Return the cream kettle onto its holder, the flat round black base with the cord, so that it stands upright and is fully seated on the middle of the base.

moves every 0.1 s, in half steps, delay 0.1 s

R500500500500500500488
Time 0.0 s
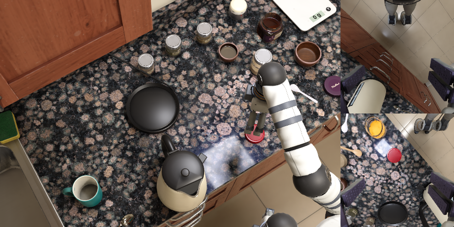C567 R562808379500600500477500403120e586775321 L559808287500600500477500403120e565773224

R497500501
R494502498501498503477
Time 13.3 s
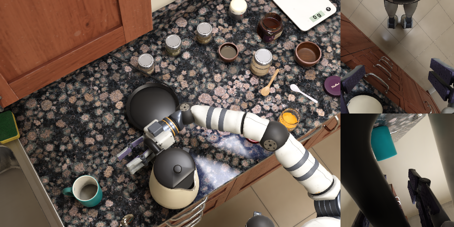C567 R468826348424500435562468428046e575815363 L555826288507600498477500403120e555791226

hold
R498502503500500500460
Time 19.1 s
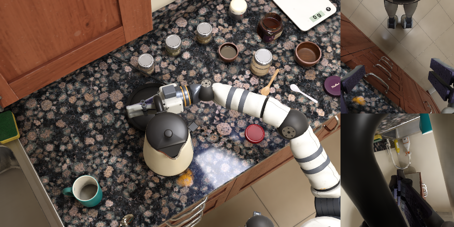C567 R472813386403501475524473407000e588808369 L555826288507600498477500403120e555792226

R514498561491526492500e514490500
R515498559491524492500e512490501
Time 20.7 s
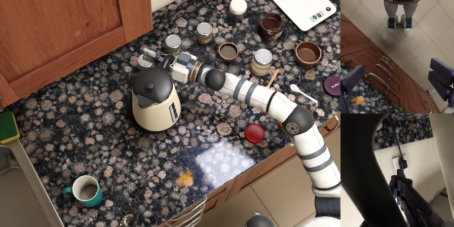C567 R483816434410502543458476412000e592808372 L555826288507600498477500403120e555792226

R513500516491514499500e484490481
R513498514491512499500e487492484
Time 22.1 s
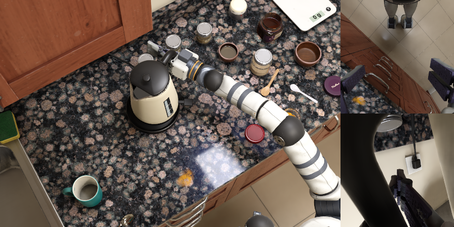C567 R486817440416502554447477418000e584806364 L555826288507600498477500403120e555792226

hold
hold
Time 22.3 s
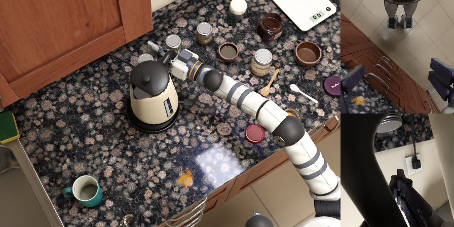C567 R486818440416503554447477418000e584806364 L555826288507600498477500403120e555792226

R505498493489500502500
R503500492488500504500
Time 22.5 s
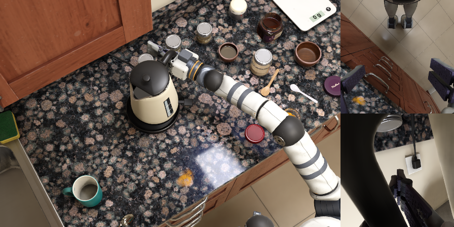C567 R486818440416502554447476418000e584806364 L555826288507600498477500403120e555792226

R503502492484502506500
R502500490484502506500
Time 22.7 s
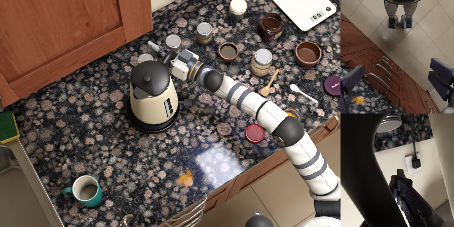C567 R486818440416501554448475418000e583806363 L555826288507600498477500403120e555792226

R504502491485500504500
R503502492486500503500
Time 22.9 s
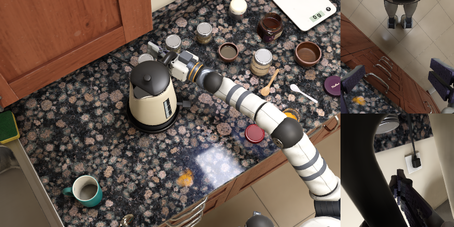C567 R486818439416501554448472419000e583806362 L555826288507600498477500403120e555792226

R503502495485502504500
R502502494
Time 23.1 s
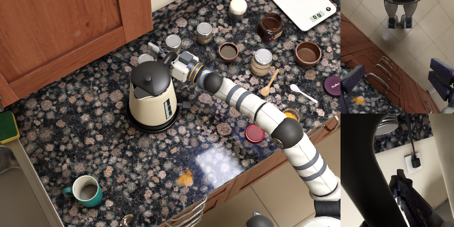C567 R486819439416500554448471420000e583805362 L555826288507600498477500403120e555792226

R502500494489500502500
hold
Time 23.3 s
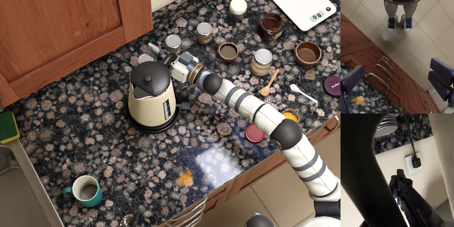C567 R486819439416500555448470420000e582805361 L555826288507600498477500403120e555792226

R503496495
R503496495487500501500
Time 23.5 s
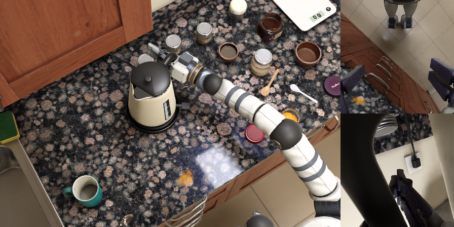C567 R486820439416499554448470420000e582806361 L555826288507600498477500403120e555792226

hold
hold
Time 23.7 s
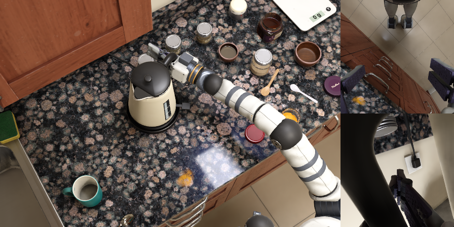C567 R486820439416499554448470420000e582805361 L555826288507600498477500403120e555792226

hold
R502496494
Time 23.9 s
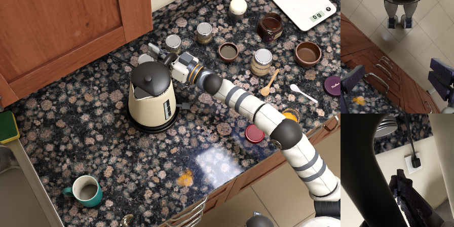C567 R486820439416500554448470420000e582805361 L555826288507600498477500403120e555792226

hold
hold
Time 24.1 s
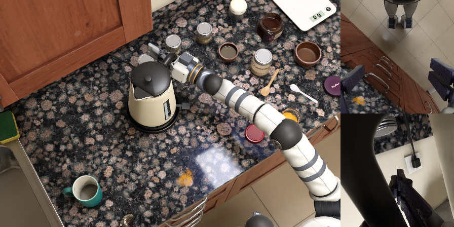C567 R486820439416499554448470420000e582805361 L555826288507600498477500403120e555792226

hold
hold
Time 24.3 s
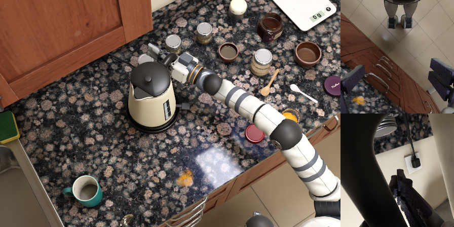C567 R486820439416499554448470420000e582805361 L555826288507600498477500403120e555792226

R502498494
R503500495488500499500
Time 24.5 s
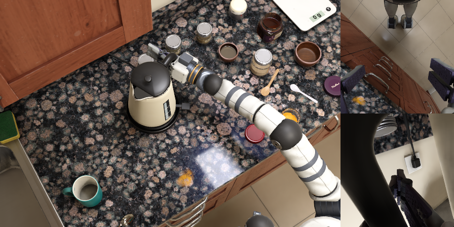C567 R486820439416499554448470420000e582805361 L555826288507600498477500403120e555792226

R502500497490500498500
R504500498490500498500
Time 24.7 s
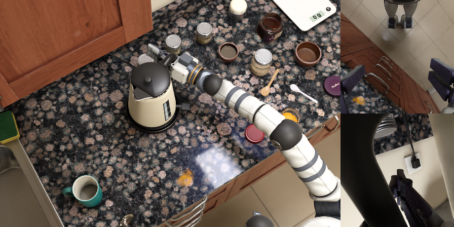C567 R486820438416500554448470420000e582805361 L555826288507600498477500403120e555792226

R502502497
R502504497488500499500
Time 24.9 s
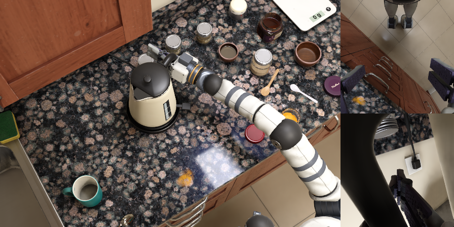C567 R486820439416501554448471420000e582805361 L555826288507600498477500403120e555792226

R501504498
R502504497
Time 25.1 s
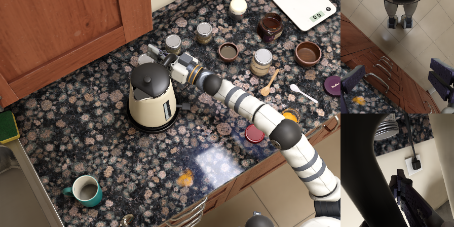C567 R486821439416501554448471420000e581806361 L555826288507600498477500403120e555792226

R503506495488500499500
R503504495487500501500
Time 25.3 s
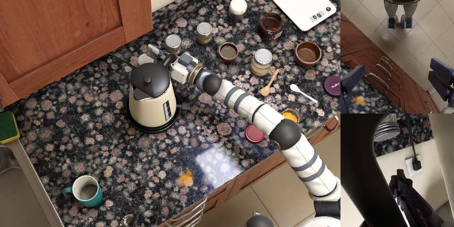C567 R486822439416501554448471420000e581806361 L555826288507600498477500403120e555792226

R503502495
R503502495488500504500
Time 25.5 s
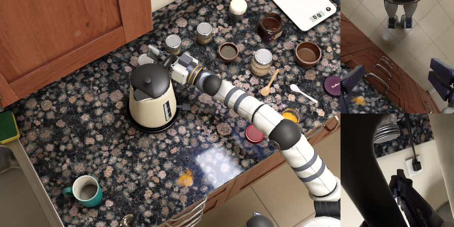C567 R486822439416501554448471420000e581806361 L555826288507600498477500403120e555792226

R503502495488500504500
hold
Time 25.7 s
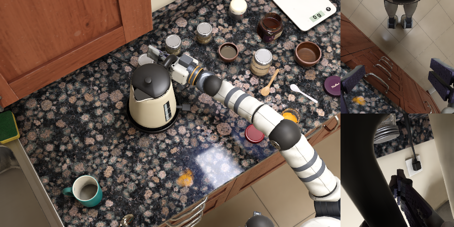C567 R486823439416500554448470420000e581806361 L555826288507600498477500403120e555792226

R501502498491500499500
R499502497494500498500
